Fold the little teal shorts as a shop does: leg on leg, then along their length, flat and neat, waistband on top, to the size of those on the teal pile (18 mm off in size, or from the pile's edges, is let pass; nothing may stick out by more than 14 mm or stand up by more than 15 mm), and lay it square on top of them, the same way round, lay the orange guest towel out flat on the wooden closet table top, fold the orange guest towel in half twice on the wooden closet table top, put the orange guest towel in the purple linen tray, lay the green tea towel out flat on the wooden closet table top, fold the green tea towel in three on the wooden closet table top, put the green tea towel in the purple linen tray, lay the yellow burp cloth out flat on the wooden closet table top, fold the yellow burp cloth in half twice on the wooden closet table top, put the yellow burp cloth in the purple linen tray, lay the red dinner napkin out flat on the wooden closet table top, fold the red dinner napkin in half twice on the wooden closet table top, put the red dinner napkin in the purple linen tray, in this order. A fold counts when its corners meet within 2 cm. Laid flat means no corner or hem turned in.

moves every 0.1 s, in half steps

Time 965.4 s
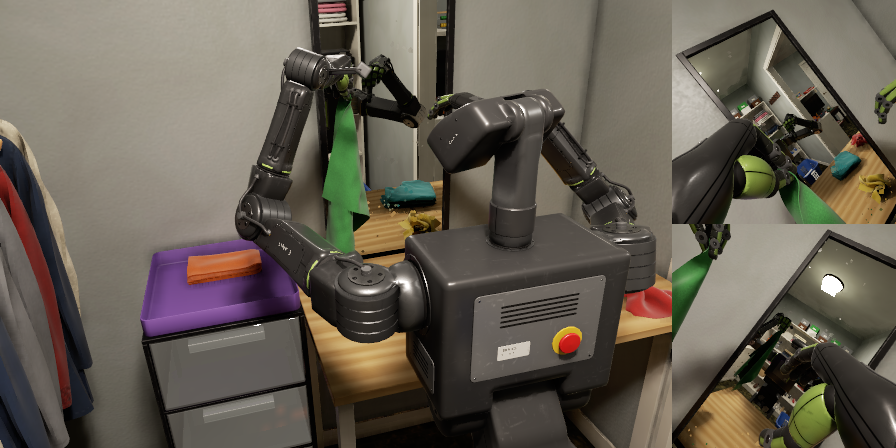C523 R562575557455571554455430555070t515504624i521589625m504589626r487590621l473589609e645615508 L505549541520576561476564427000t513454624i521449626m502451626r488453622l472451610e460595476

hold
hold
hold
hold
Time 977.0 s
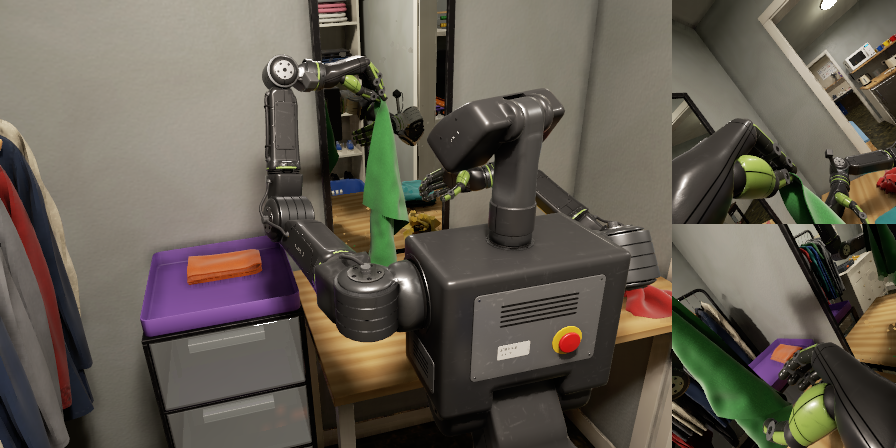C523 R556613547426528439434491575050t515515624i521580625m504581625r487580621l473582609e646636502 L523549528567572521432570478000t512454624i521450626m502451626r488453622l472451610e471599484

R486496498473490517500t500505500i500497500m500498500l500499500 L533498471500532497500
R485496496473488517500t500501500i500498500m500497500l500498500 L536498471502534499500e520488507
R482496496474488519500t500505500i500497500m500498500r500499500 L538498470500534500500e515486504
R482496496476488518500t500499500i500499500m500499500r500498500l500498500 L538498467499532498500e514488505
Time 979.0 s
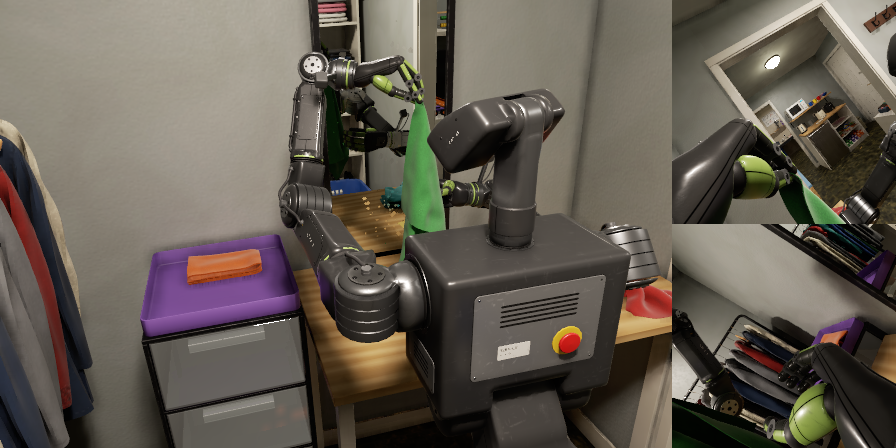C523 R548611545437482425424500565044t515517624i521577625m504576625r487577621l473579609e632645502 L540549515570570487431572512000t512454624i521450626m501450626r488453622l472451610e480594487

hold
hold
hold
hold
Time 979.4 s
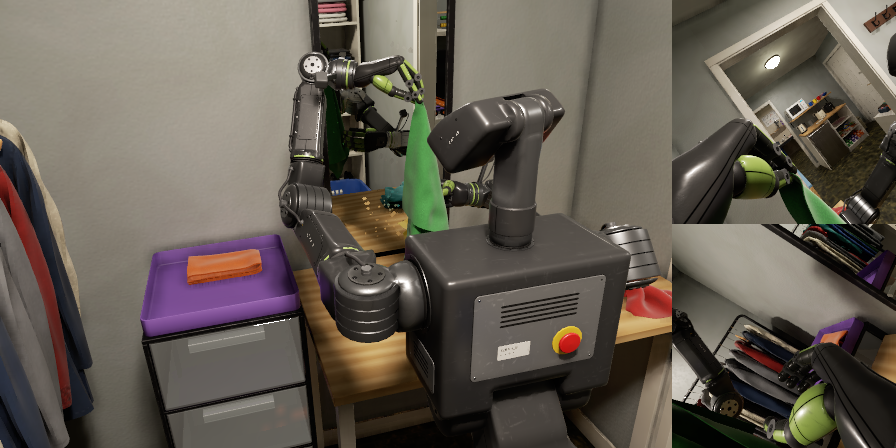C523 R548611545437482425424500565044t515517624i521577625m504576625r487577621l473579609e632645502 L540549515570570487431572512000t512454624i521450626m501450626r488453622l472451610e480594487

hold
hold
hold
hold
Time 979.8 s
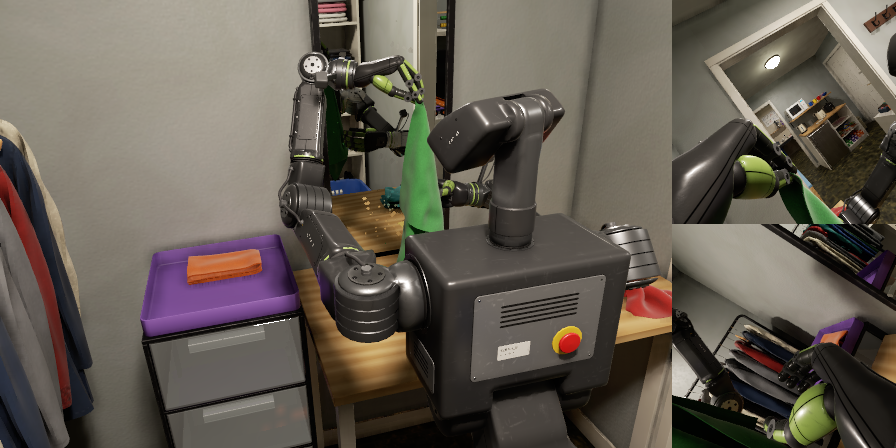C523 R548611545437482425424500565044t515517624i521577625m504576625r487577621l473579609e632645502 L540549515570570487431572512000t512454624i521450626m501450626r488453622l472451610e480594487

hold
hold
hold
hold
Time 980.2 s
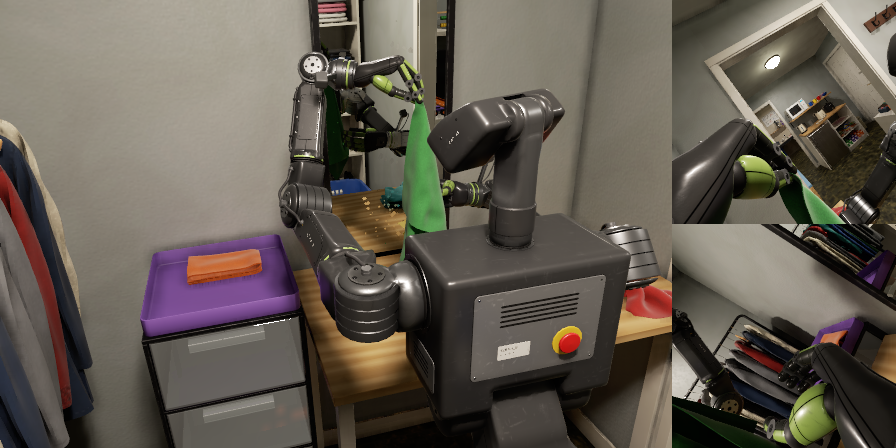C523 R548611545437482425424500565044t515517624i521577625m504576625r487577621l473579609e632645502 L540549515570570487431572512000t512454624i521450626m501450626r488453622l472451610e480594487

hold
hold
hold
hold
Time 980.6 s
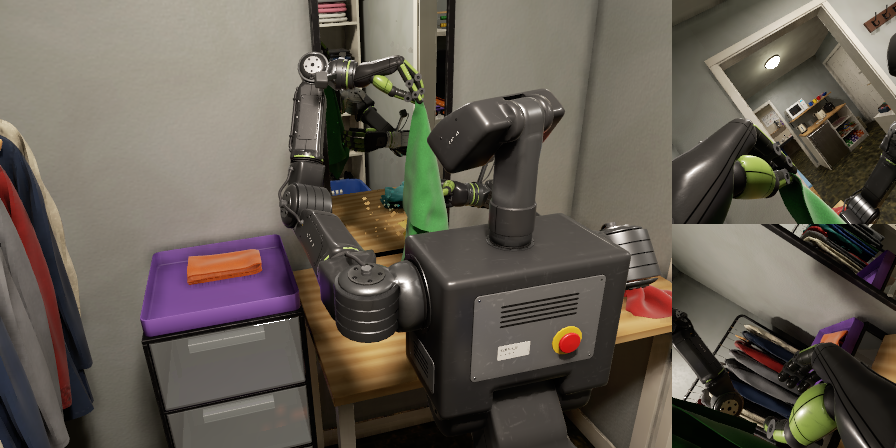C523 R548611545437482425424500565044t515517624i521577625m504576625r487577621l473579609e632645502 L540549515570570487431572512000t512454624i521450626m501450626r488453622l472451610e480594487

hold
hold
hold
hold
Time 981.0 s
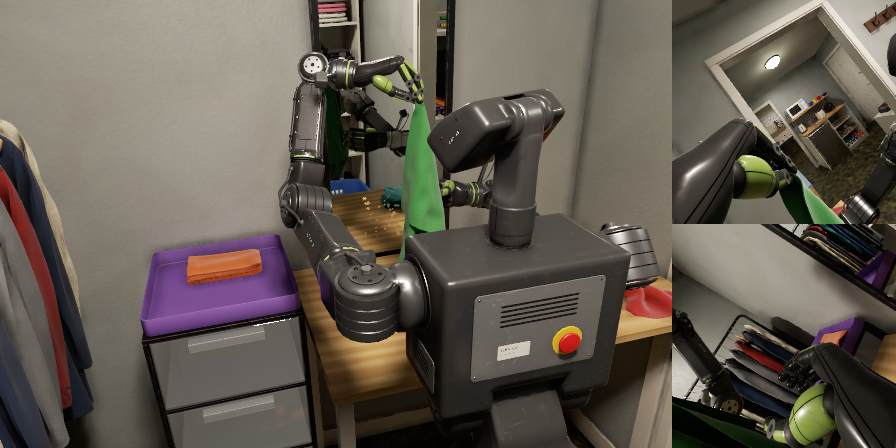C523 R548611545437482425424500565044t515517624i521577625m504576625r487577621l473579609e632645502 L540549515570570487431572512000t512454624i521450626m501450626r488453622l472451610e480594487

hold
hold
hold
hold
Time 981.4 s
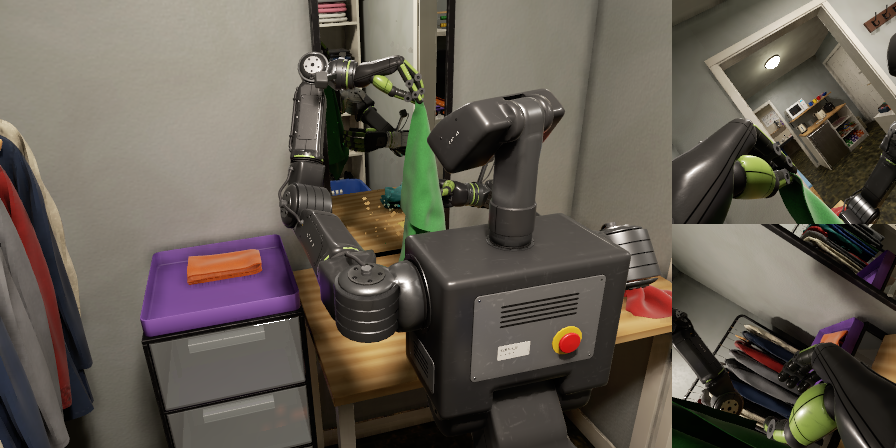C523 R548611545437482425424500565044t515517624i521577625m504576625r487577621l473579609e632645502 L540549515570570487431572512000t512454624i521450626m501450626r488453622l472451610e480594487

hold
hold
hold
hold
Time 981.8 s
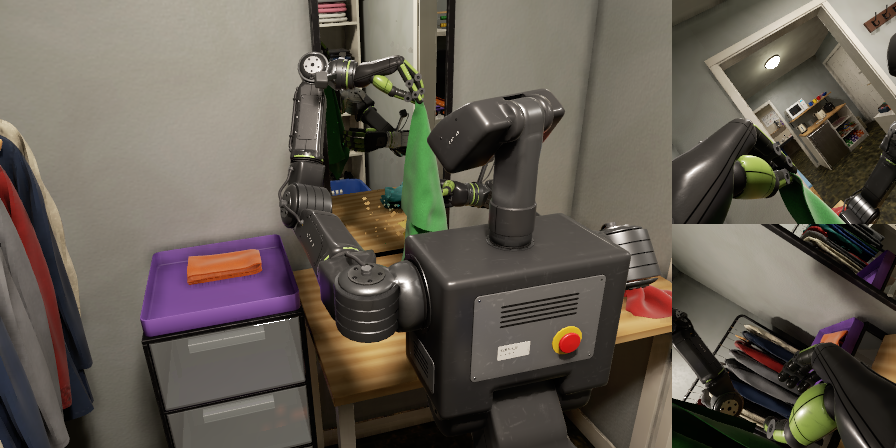C523 R548611545437482425424500565044t515517624i521577625m504576625r487577621l473579609e632645502 L540549515570570487431572512000t512454624i521450626m501450626r488453622l472451610e480594487

hold
hold
R496498491500498500500i500499500l500499500 L498498494502502499500
R491498484497494500500r500499500 L499498491502504499500e496496498
R486498478496492501500t500505500i500497500m500498500l500499500 L500498490500508500500e499494498
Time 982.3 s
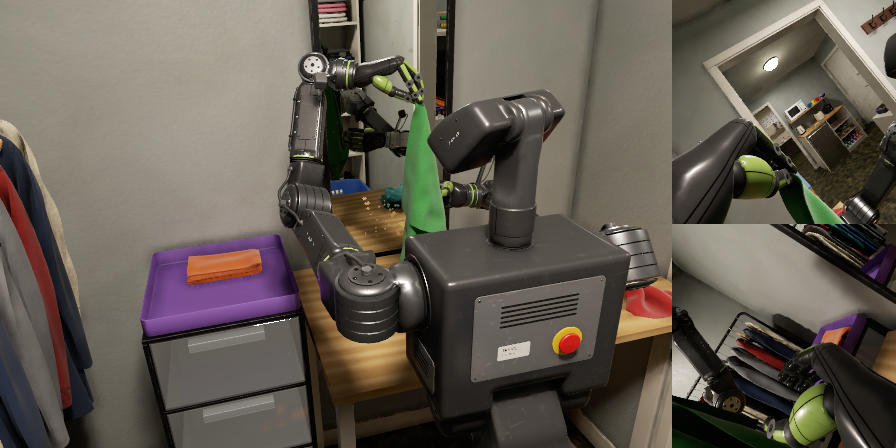C523 R547611544439481423422501562044t515517624i521576625m504576625r487577621l473579609e631645502 L540549514571570487432572513000t512454624i521450626m501450626r488453622l472451610e480594487

R482496476495490504500t500501500i500499500m500499500r500498500l500498500 L499498488500508500500
R481496474495490504500t500505499i500497499m500498499 L499498488500510500500
R481498474495490504500t500501500i500499500m500499500r500498500 L499500488500510500500
R480496473495488504500t499500500 L499498488500508500500
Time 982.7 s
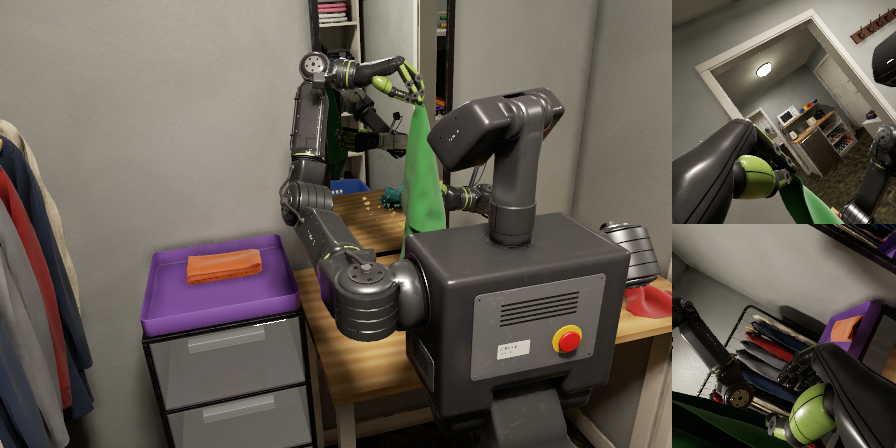C523 R543610538446476419417501555038t515521624i521574625m504574625r487575621l473577609e627647502 L540549512569570481433572518000t512454624i521450626m501450626r488453622l472451610e481593487

R480498473495488504500t500499500i500501500m500501500r500498500l500499500 L499498488500508500500e499494498
R482498471497488502500t500504500i500498500m500499500r500499500 L499498488500510500500
R482498469497488502500t500499500i501500500m499500500r500499500l500498500 L499498488500510500500
R482498471495490504500t500504500i500497500m500498500 L501498487500508500500
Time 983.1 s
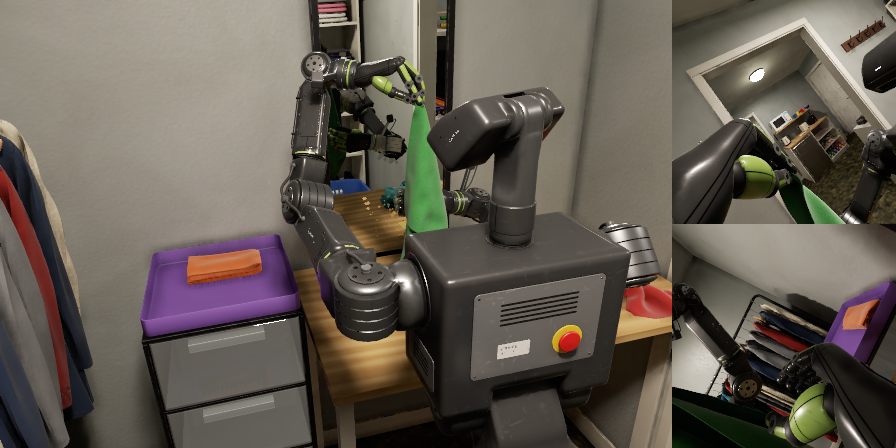C523 R540610532453473416413501549037t515522624i521573625m504574625r487573621l473575609e625648501 L539549510568570477434572522000t512454624i521450626m501450626r488453622l472451610e481592487

R483498473494490502500t500500501i500499500m500498500r500498500l500498500 L502498489500508500500
R482496471494490502500t500505500i500498500m500499500r500499500e488504501 L499498488500510500500
R483496470495488504500t500499500i500501500r500498500e488504501 L499498488500510500500
R483496470495488504500t500499500i500499500m500499500r500499500l500499500 L501498487500508500500
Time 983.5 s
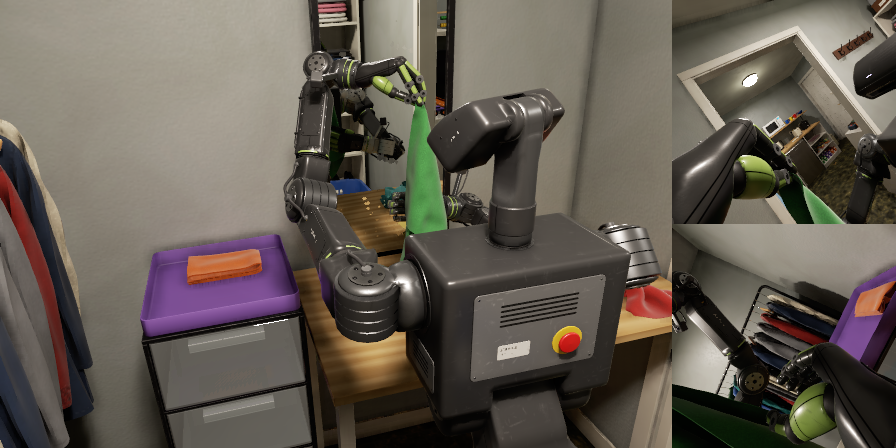C523 R536610527461468414409500541033t515524624i521572625m504572625r487572621l473574609e622650501 L539549508566570473435572526000t512454624i521450626m501450626r488453622l472451610e483592487

R483496473497490502500t500499500m500498500 L501498487500508500500
R485498476497492502500 L500498490500508500500
R490498483497494502500 L501498492500506500500
R495498489
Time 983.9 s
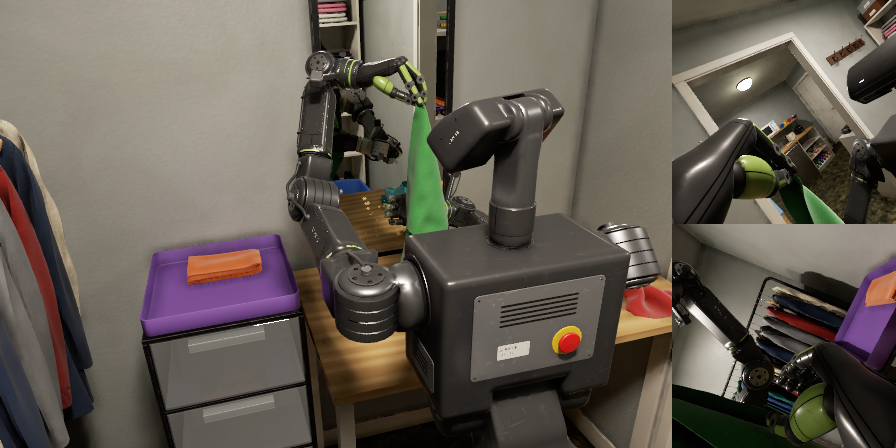C523 R533609523466465413407500536032t515523624i521571625m504570625r488571621l473573609e619651500 L539549507565570470437572529000t512454624i521450626m501450626r488453622l472451610e485592488

hold
hold
hold
hold
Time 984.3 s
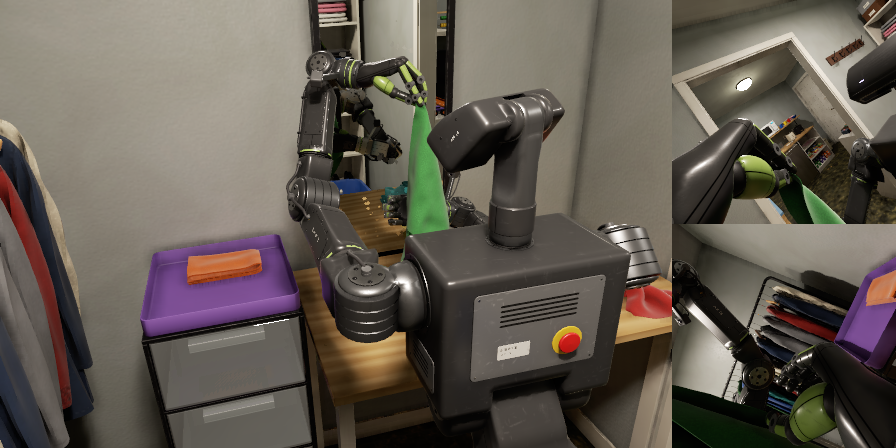C523 R533610523466465413407500536032t515523624i521571625m504570625r488571621l473573609e619651500 L539549507565570470437572529000t512454624i521450626m501450626r488453622l472451610e485592488

hold
hold
hold
hold
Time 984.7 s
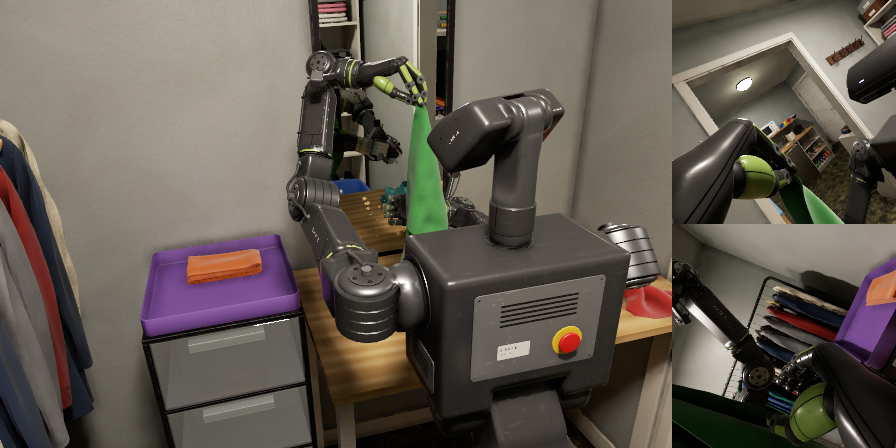C523 R533610523466465413407500536032t515523624i521571625m504570625r488571621l473573609e619651500 L539549507565570470437572529000t512454624i521450626m501450626r488453622l472451610e485592488

hold
hold
hold
hold
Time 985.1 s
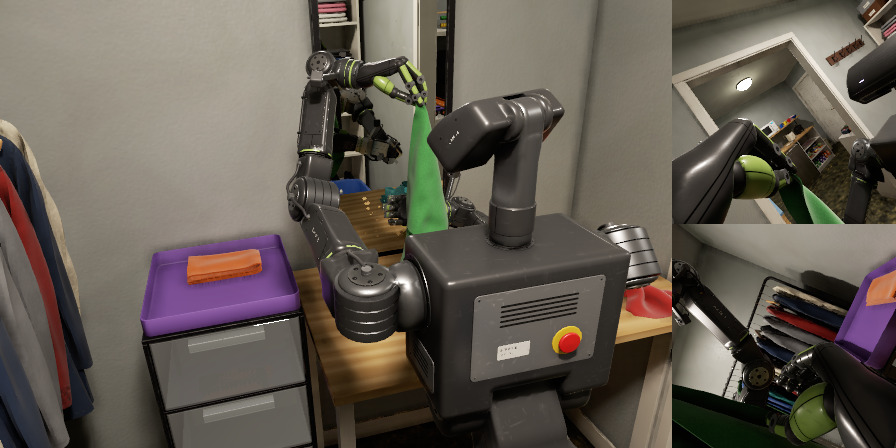C523 R533610523466465413407500536032t515523624i521571625m504570625r488571621l473573609e619651500 L539549507565570470437572529000t512454624i521450626m501450626r488453622l472451610e485592488

hold
hold
hold
hold
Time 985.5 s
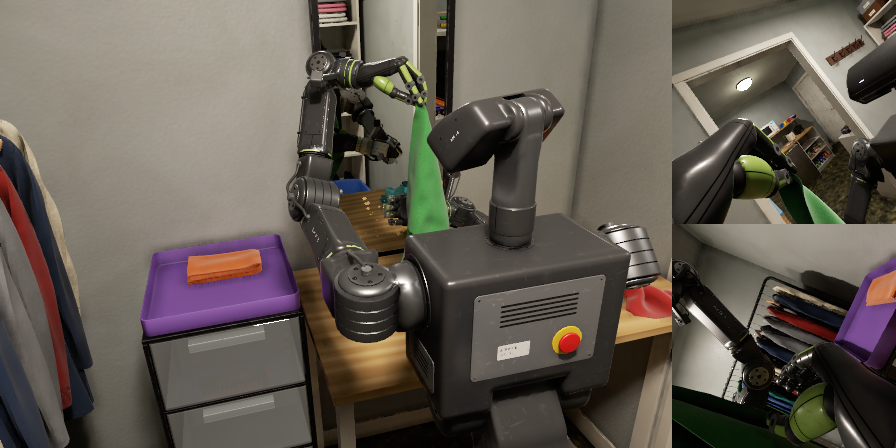C523 R533610523466465413407500536032t515523624i521571625m504570625r488571621l473573609e619651500 L539549507565570470437572529000t512454624i521450626m501450626r488453622l472451610e485592488

hold
hold
hold
hold
R500498493
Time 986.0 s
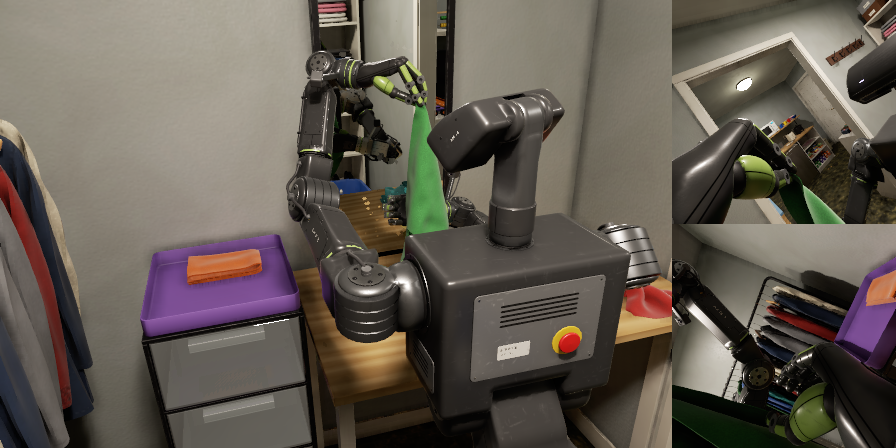C523 R533610522466465413407500536032t515523624i521571625m504570625r488571621l473573609e619651500 L539549507565570470437572529000t512454624i521450626m501450626r488453622l472451610e485592488

R499496488
R499496481
R498494477
R498494477
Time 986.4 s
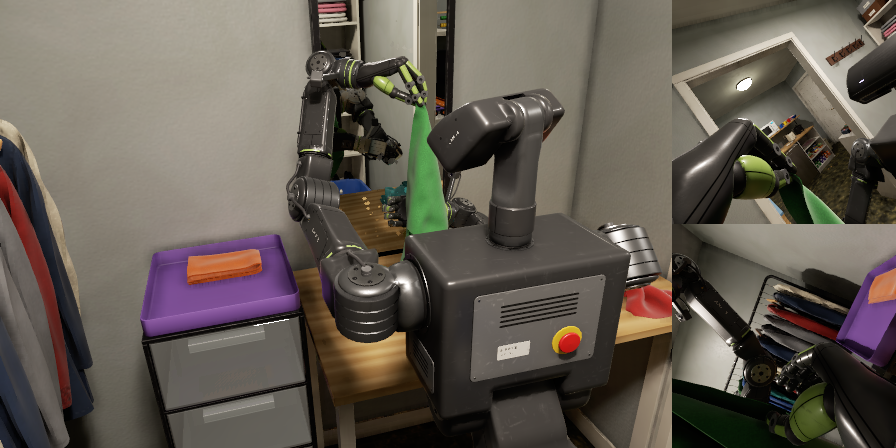C523 R533609519466465412407500536032t515523624i521571625m504570625r488571621l473573609e620653499 L539549507565570470437572529000t512454624i521450626m501450626r488453622l472451610e485592488

R499494481
R500496483
R500496483r500496500l500496500
R499498486t500505499i500498500m500499500r500494500l500494500
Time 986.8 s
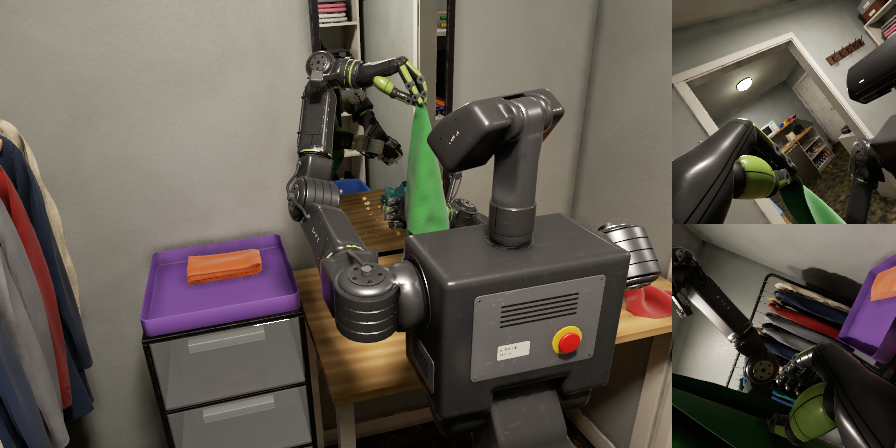C523 R533608516466465413407500536032t515523624i521571625m504570625r488569621l473571609e621654498 L539549507565570470437572529000t512454624i521450626m501450626r488453622l472451610e485592488

R500498490t500505500i500496500m500496500r500496500l500496500
R501498492i500496500m500495500r500497500l500497500
R502498493t500503500i500496500m500495500r500495500l500495500
R502498493t500504500i500496500m500495500
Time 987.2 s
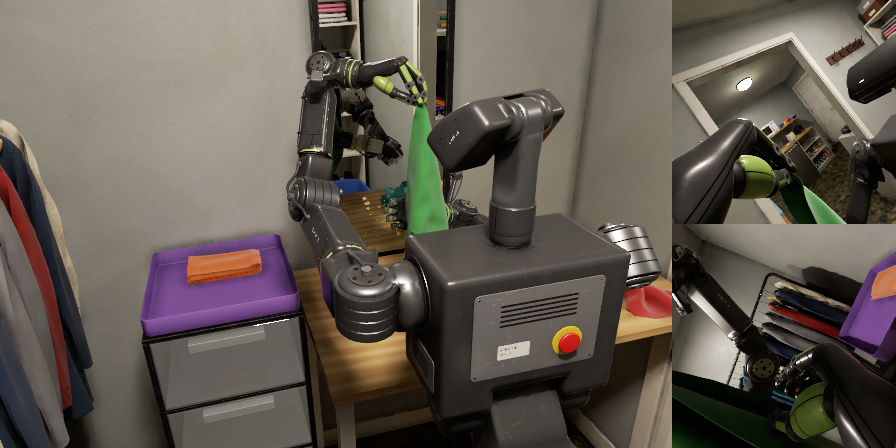C523 R533608514466465413407500536021t515529624i521566625m504565625r487563622l473565609e622655497 L539549507565570470437572529000t512454624i521450626m501450626r488453622l472451610e485592488

R505496494t500504500i500496500m500495500r500495500l500495500
R505498494t500504500i500496500m500495500r500495500l500495500
R504498495t500504500i500495500m500495500
Rt500504500i500495500m500495500r500497500l500497500
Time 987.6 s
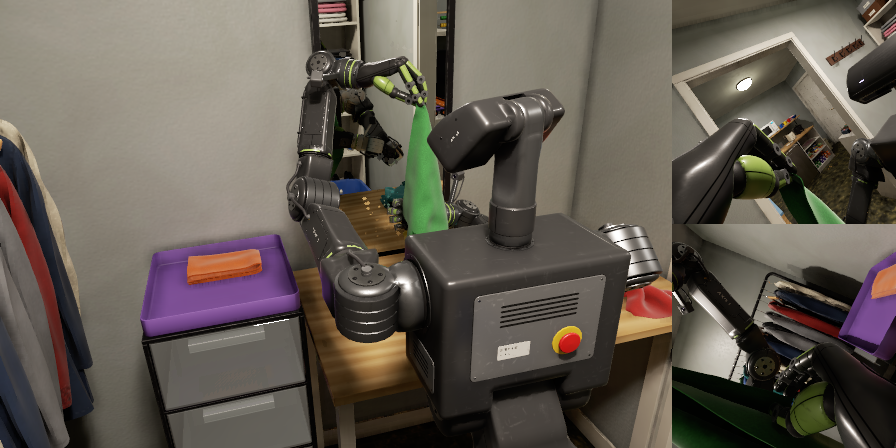C523 R534608514466465413407500536011t515534624i521560625m504559625r488558622l473560609e623655497 L539549507565570470437572529000t512454624i521450626m501450626r488453622l472451610e485592488

R500498497t500504500i500495500m500497500
Rt500503499i500498499r500496500l500496500
Rt500504500i500496500m500495500r500495500l500496500
Rt500504500i500496500r500495500l500495500
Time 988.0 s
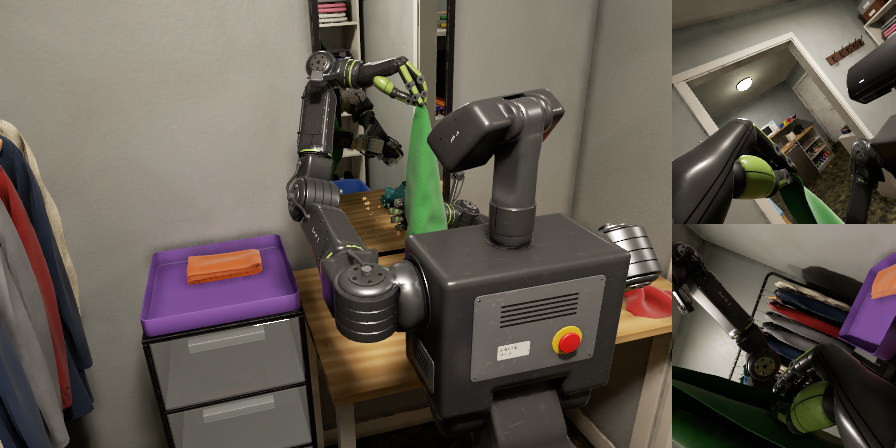C523 R534608514466465413407500536002t515538624i521556625m504554625r487553622l473556609e623655497 L539549507565570470437572529000t512454624i521450626m501450626r488453622l472451610e485592488

Rm500495500r500495500l500495500
Rt500504500i500495500m500495500r500495500l500495500
Rt500505500i500495500m500495500r500496500l500495500
Rt500506500i500494499m500495500r500497500
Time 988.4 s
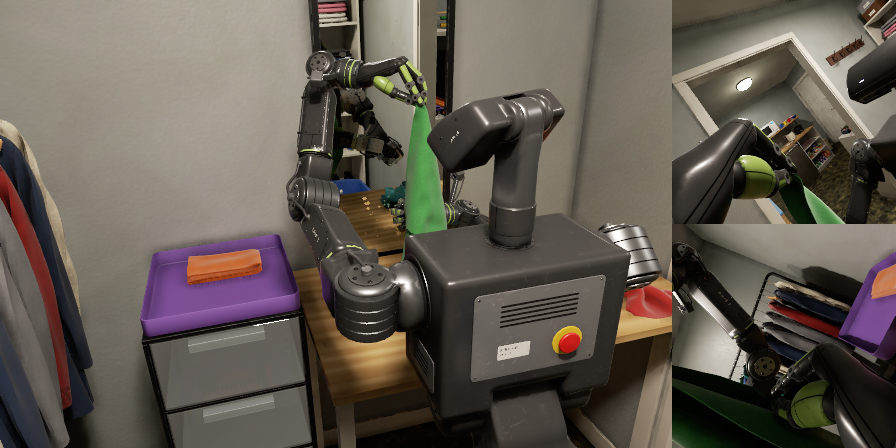C523 R534608514466465413407500536000t515538626i521553626m504550627r487548622l472549609e623655497 L539549507565570470437572529000t512454624i521450626m501450626r488453622l472451610e485592488

Rm500498499
Rt500511496i499492497m500495497
Rt501518493i498489496m501493496
Rt502522491i498487495m501492496
Ri499487495
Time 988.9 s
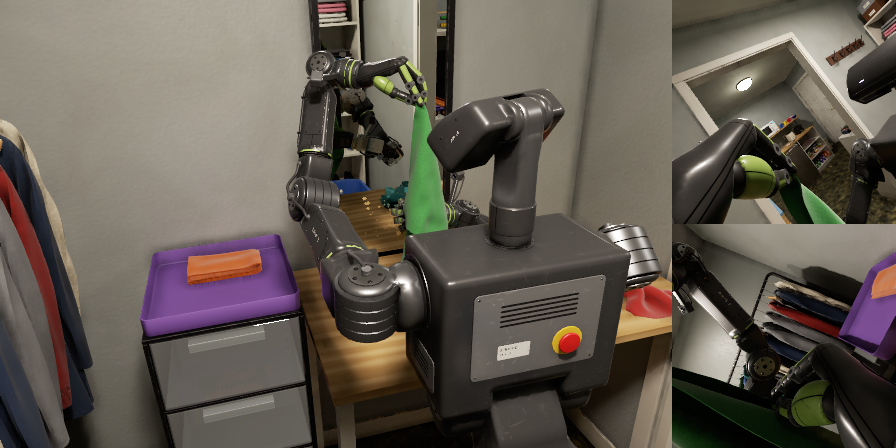C523 R534608514466465413407500536000t514540625i521552626m504549626r487547622l472549609e623655497 L539549507565570470437572529000t512454624i521450626m501450626r488453622l472451610e485592488

hold
hold
hold
hold
hold
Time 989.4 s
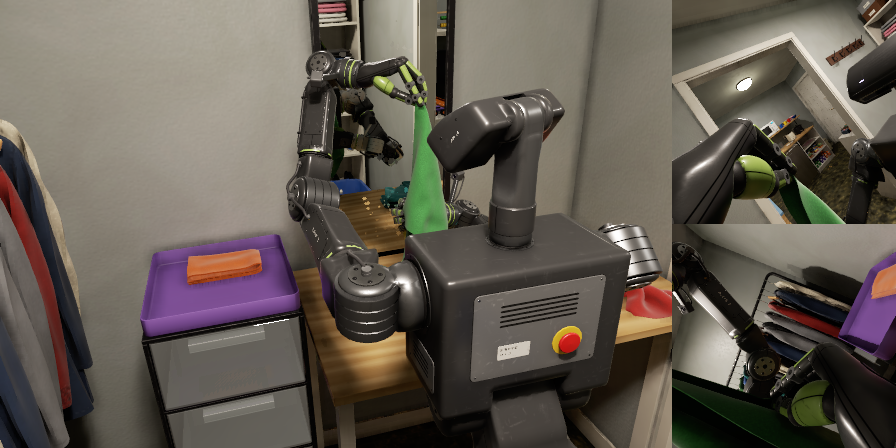C523 R534608514466465413407500536000t514541625i522551626m503549626r487547622l472549609e623655497 L539549507565570470437572529000t512454624i521450626m501450626r488453622l472451610e485592488

hold
hold
hold
hold
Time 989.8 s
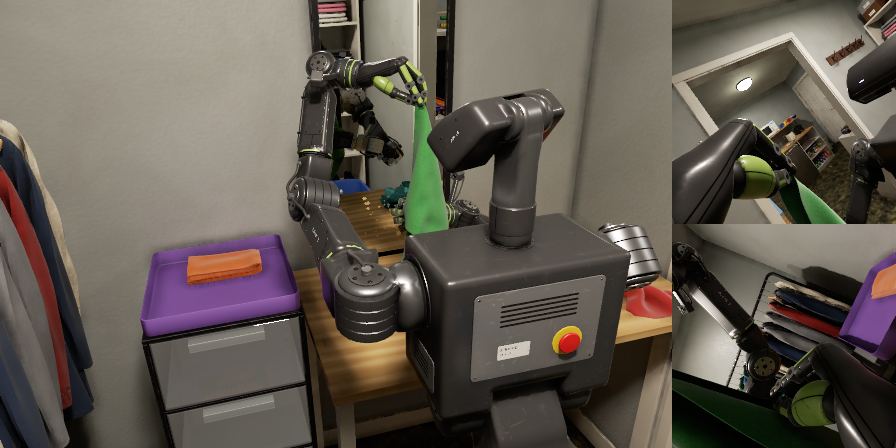C523 R534608514466465413407500536000t514541625i522551626m503549626r487547622l472549609e623655497 L539549507565570470437572529000t512454624i521450626m501450626r488453622l472451610e485592488

hold
hold
hold
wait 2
R499498498t502517494i498491496m501495497r500501500l500502500
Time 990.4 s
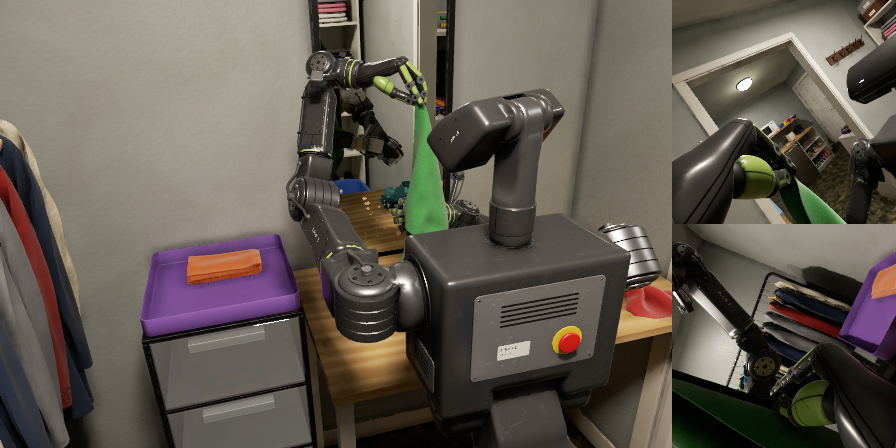C523 R534608514466465413407500536000t514541625i522551626m503549626r487547622l473549609e623655497 L539549507565570470437572529000t512454624i521450626m501450626r488453622l472451610e485592488

R497498500t501504498i499503500m501504499r500507500l499508500
R496498501t501499499i499503499m501505499l500506500
R495498504t501484500i499515500m500513500r500516501l500515500
R495498504t501492500i499505499m500507500r500506500l500506500
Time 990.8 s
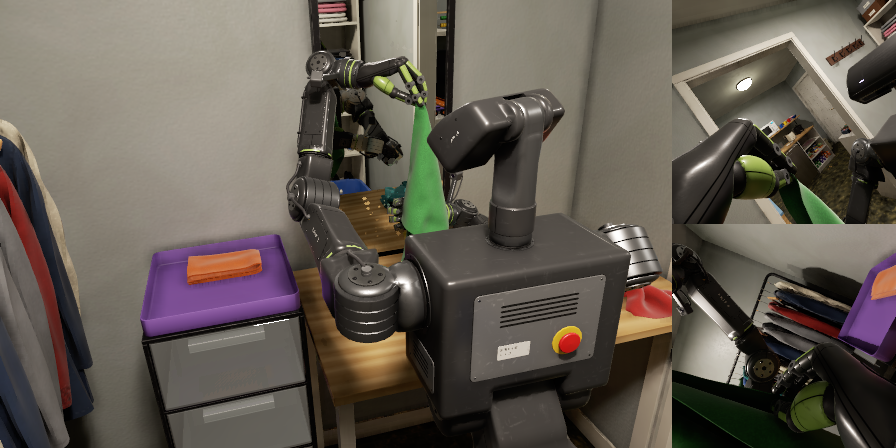C523 R533608515466465413407500536014t515532625i521562626m504560626r487560622l472562609e622654498 L539549507565570470437572529000t512454624i521450626m501450626r488453622l472451610e485592488

R496498505t500484500i499515500m500515500r500514500l500512500
R498498511t500491500i500509500r500511499l500509500
R501498524r500509500l500509500
R500498534i500502500r500504500l500505500
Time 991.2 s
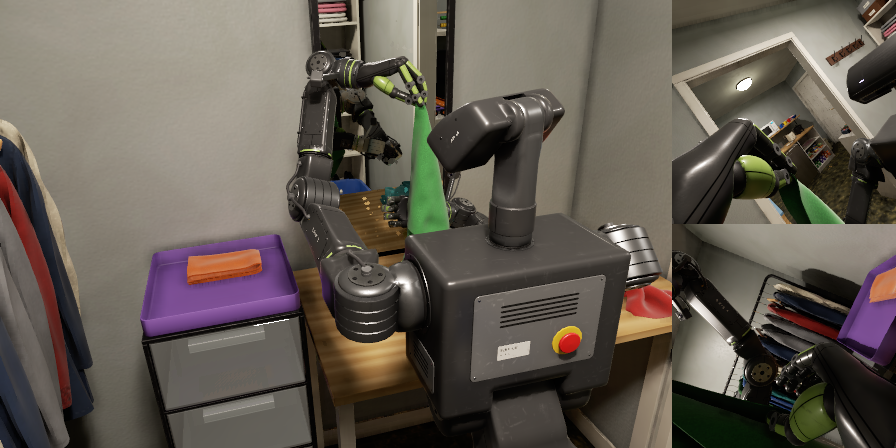C523 R532608519466465413407500536032t515524624i521570626m504570625r487570622l472571609e620653499 L539549507565570470437572529000t512454624i521450626m501450626r488453622l472451610e485592488

R501498539l500503500
R502496540
R502496536506504498500
R502498526512510496500
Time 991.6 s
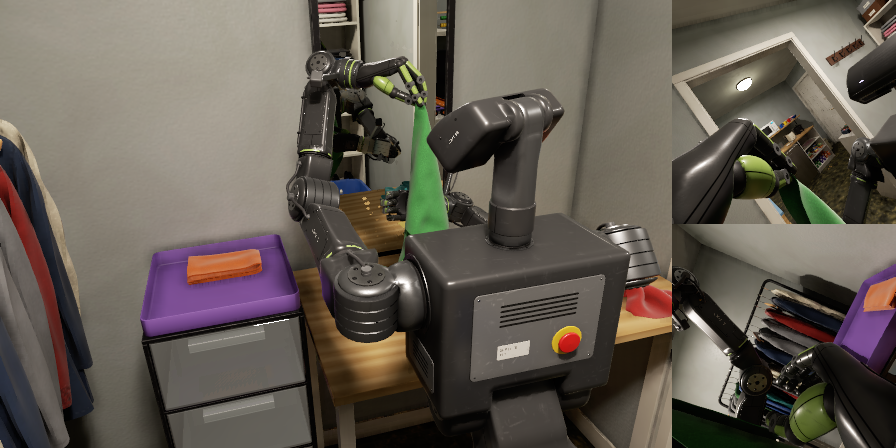C523 R532609528464468412407500538032t515523624i521570626m504571625r487571622l472573609e617649502 L539549507565570470437572529000t512454624i521450626m501450626r488453622l472451610e485592488

R502504516517516493500
R502508513521520492500e526486506
R501514509526522491500
R500520507526522491500
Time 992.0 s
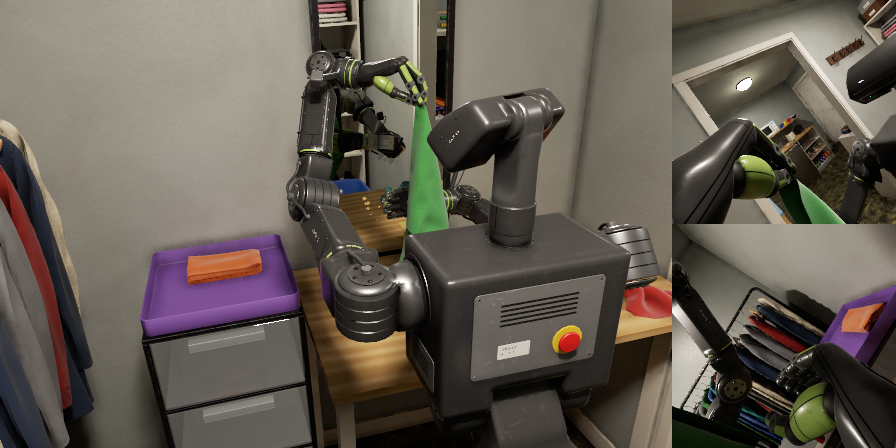C523 R532613531448488415415497553033t515523624i521570626m504571625r487571622l472573609e623646503 L540549507565570470437572529000t512454624i521450626m501450626r488453622l472451610e485592488

R499526506525522489500
R499528506526522491500
R498528504526522491500
R498530504526524491500
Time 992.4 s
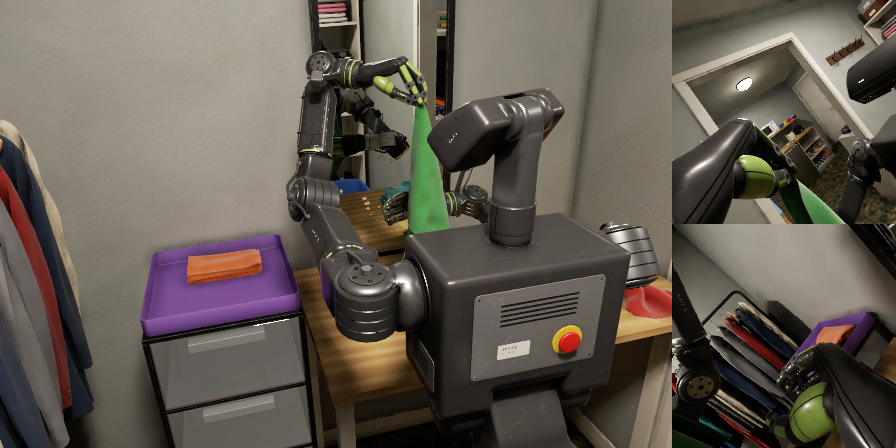C523 R531619533436505423423492564033t515523624i521570626m504571625r487571622l472573609e627647502 L539549507565570470437572529000t512454624i521450626m501450626r488453622l472451610e485592488

R498528504526524491500
R499526506525522489500
R500522507525520489500
R503520508526518491500
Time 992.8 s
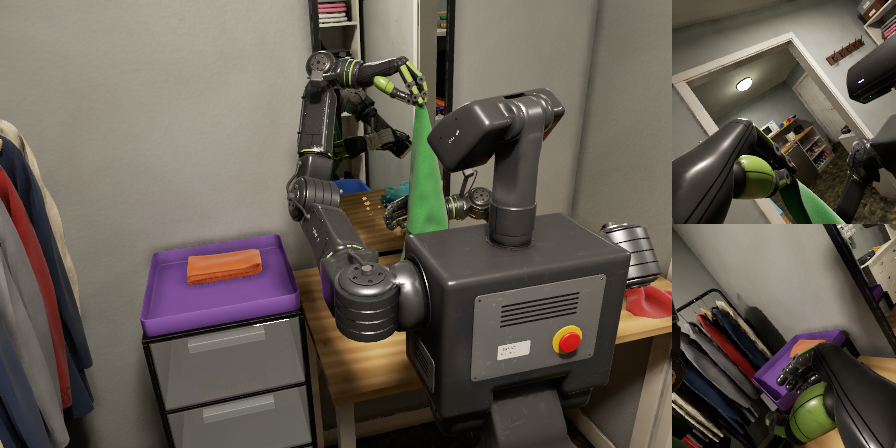C523 R531626535426523437433485573033t515523624i521570626m504571625r487571622l472573609e634648500 L540549507565570470437572529000t512454624i521450626m501450626r488453622l472451610e485592488

R503518510529514489500
R504516512531510488500
R503514515532508486500
R503516515532506486500
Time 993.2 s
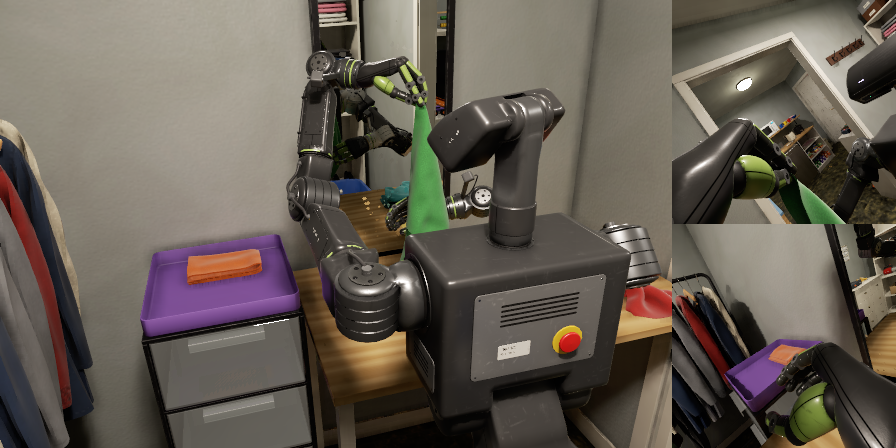C523 R532630539424543450437474573033t515523624i521570626m504571625r487571622l472573609e637646500 L540549507565570470437572529000t512454624i521450626m501450626r488453622l472451610e485592488

R506516515532506486500
R507516517529506486500e514484505
R507516517529508486500
R507516517532508486500
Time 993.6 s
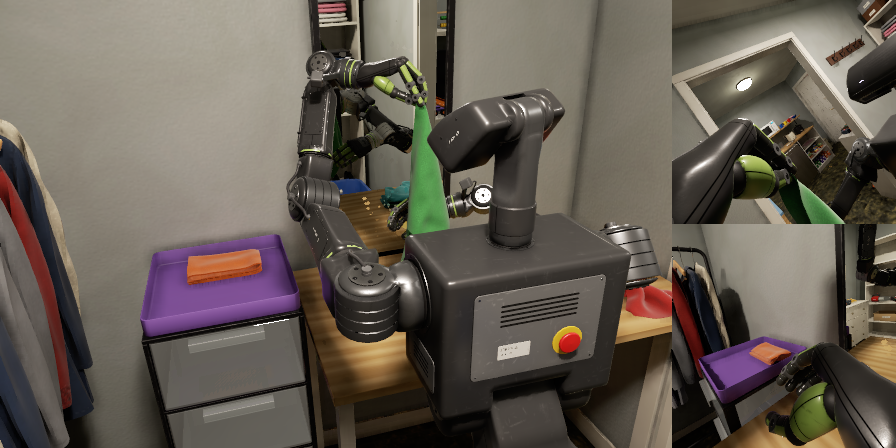C523 R533635544428560466437464569033t515523624i521570626m504571625r487571622l472573609e639643501 L540549507565570470437572529000t512454624i521450626m501450626r488453622l472451610e485592488

R509516519532506486500
R509516519532506486500
R509514519532506486500
R509514519532506486500
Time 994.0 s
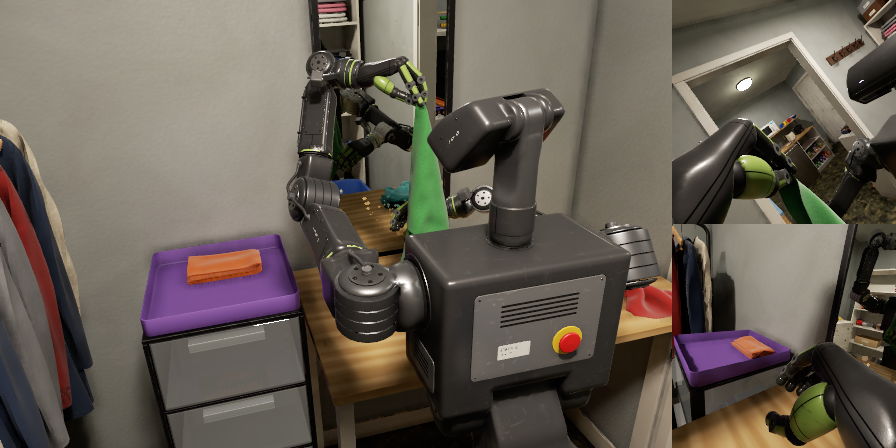C523 R536640549433573485436454562033t515523624i521570626m504571625r487571622l472573609e641642501 L540549507565570470437572529000t512454624i521450626m501450626r488453622l472451610e485592488

R509514519532508486500
R507516517529508486500
R507514517529506486500
R507514517532506486500
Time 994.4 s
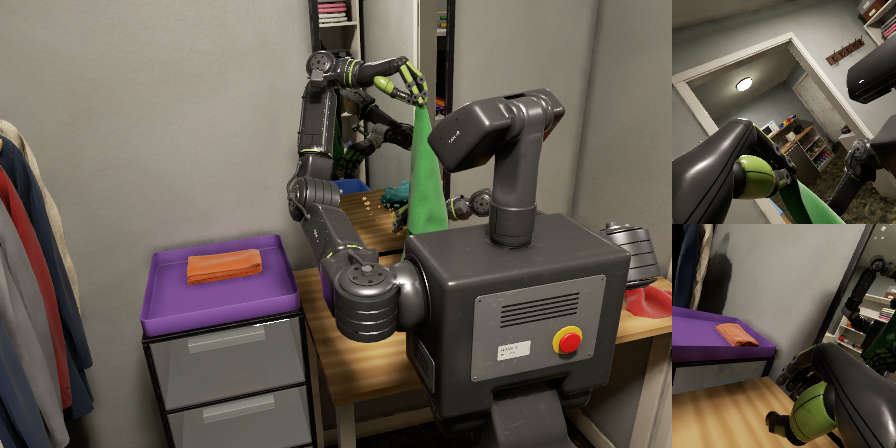C523 R538644555441580506434448554033t515523624i521570626m504571625r487571622l472573609e643641500 L540549507565570470437572529000t512454624i521450626m501450626r488453622l472451610e485592488

R507512517532508486500
R508512514532508486500
R508510514532506486500
R508510514531506488500
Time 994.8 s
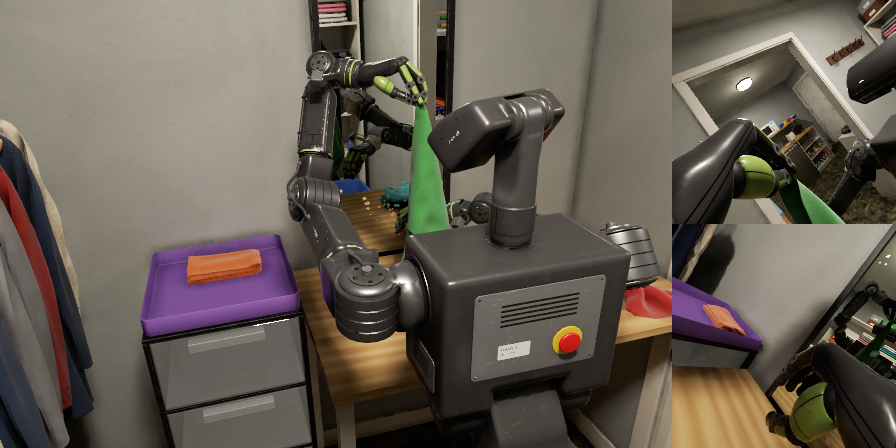C523 R540646559450582528431443544033t515523624i521570626m504571625r487571622l472573609e644642499 L540549507565570470437572529000t512454624i521450626m501450626r488453622l472451610e485592488

R505510514531506488500
R504508509531508485500
R505504506531508485500
R505502506532506486500
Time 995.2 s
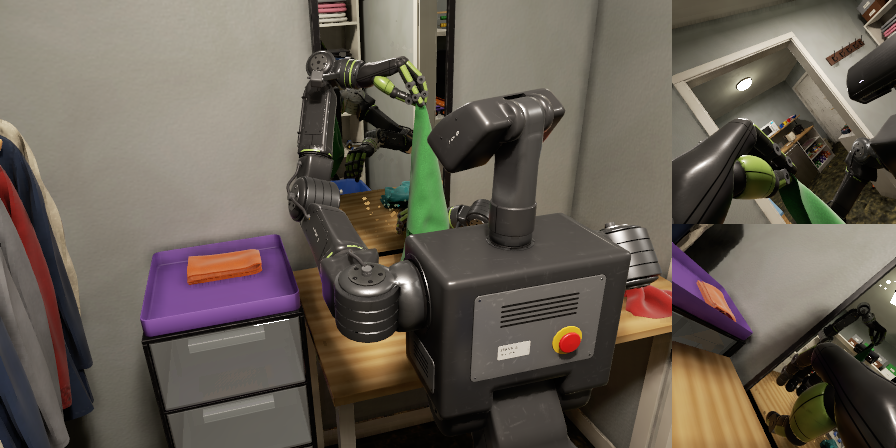C523 R542648563460578549427441535033t515523624i521570626m504571625r487571622l472573609e644645498 L540549507565570470437572529000t512454624i521450626m501450626r488453622l472451610e485592488

R504502505532506486500
R503500500529504486500
R502498499517502490500
hold
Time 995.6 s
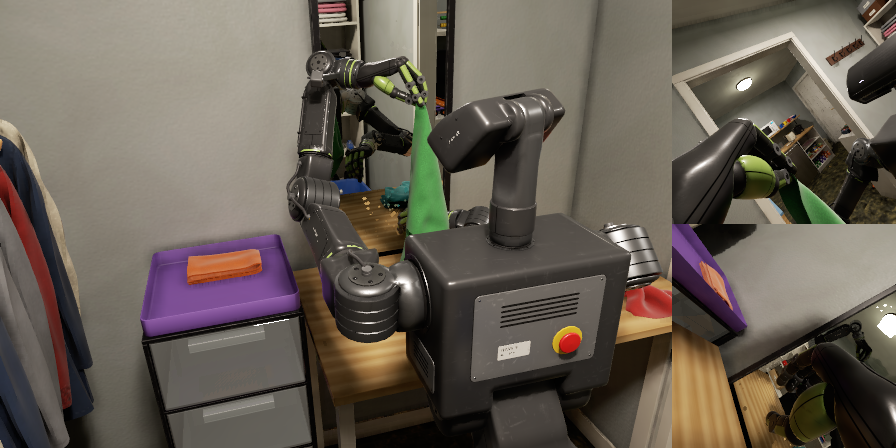C523 R543648564468571562423442526033t515523624i521570626m504571625r487571622l472573609e643648496 L540549507565570470437572529000t512454624i521450626m501450626r488453622l472451610e485592488

hold
hold
R500496500512502493500
R501494502525504487500
R501490502530504483500
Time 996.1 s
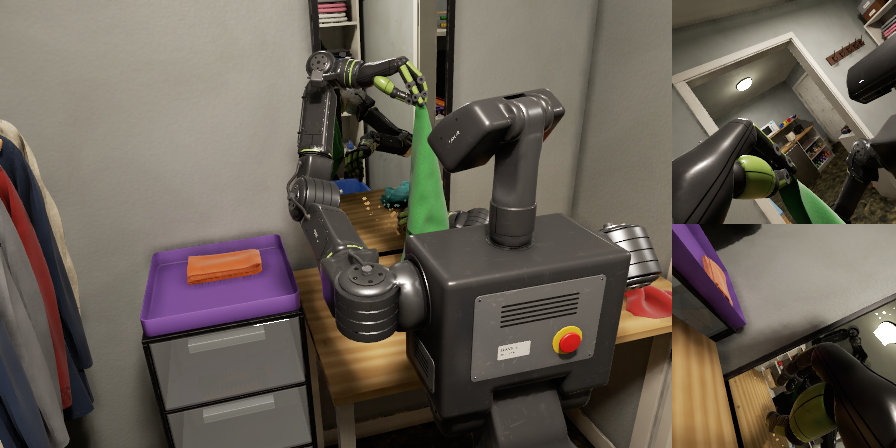C523 R543648565472567569421443522033t515523624i521570626m504571625r487571622l472573609e642649495 L540549507565570470437572529000t512454624i521450626m501450626r488453622l472451610e485592488

R501488502531504482500
R501486502531502482500
R500484503530502483500
R501480504530504483500
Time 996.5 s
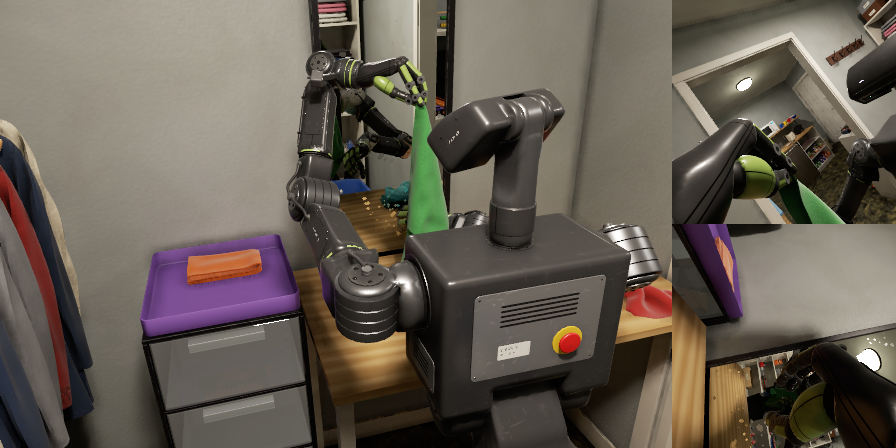C523 R544645566481552583414450512033t515523624i521570626m504571625r487571622l472573609e641651495 L540549507565570470437572529000t512454624i521450626m501450626r488453622l472451610e485592488

R501480502529504482500
R501478502530504480500
R502476503531504482500
R501474502530502483500
